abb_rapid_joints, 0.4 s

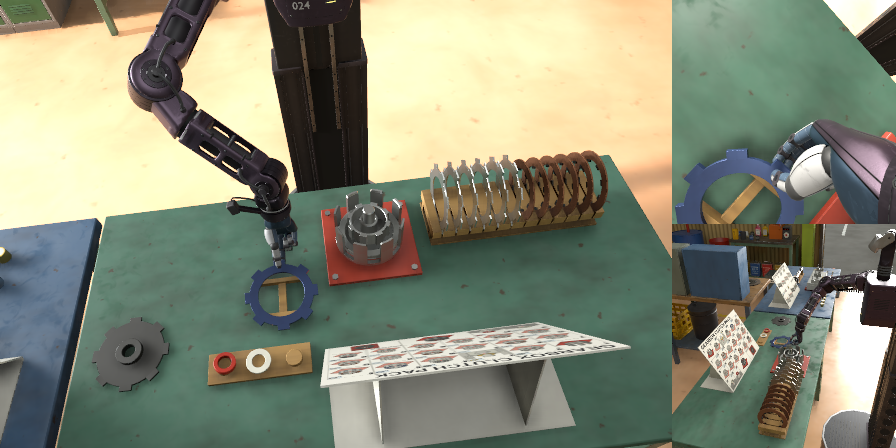R joints 73 32 -118 87 57 -48 -105, 522 -148 31, 78 0 -62, -62 0 -78, 3, tips 13 33 102, 19 49 104, 5 49 104, -8 33 50, -18 33 45. Torso joints 802. Base. Camera 1066 -31 912, -58 1 -81, 11 99 -6
MoveAbsJ [73.2,32.2,-118.1,87.3,56.7,-48.4,-104.9], vmax, fine, tool0;
g_MoveTo 3.3;
Set_thumb [13.1,32.6,102.5];
Set_index [19.3,48.5,103.8];
Set_middle [5.4,48.5,103.8];
Set_ring [-8.2,33.4,50.3];
Set_little [-17.7,33.3,45.4];
Set_torso [802.4];
Set_base [0.0,0.0,0.0];

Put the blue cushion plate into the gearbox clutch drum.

MoveAbsJ [72.8,33.2,-117.9,89.7,51.3,-48.5,-100.7], vmax, fine, tool0;
g_MoveTo 0.0;
Set_thumb [13.7,38.1,100.6];
Set_index [18.7,44.8,102.4];
Set_middle [4.5,44.1,101.9];
Set_ring [-8.2,34.4,48.3];
Set_little [-17.8,34.3,43.0];
Set_base [0.1,0.2,0.0];
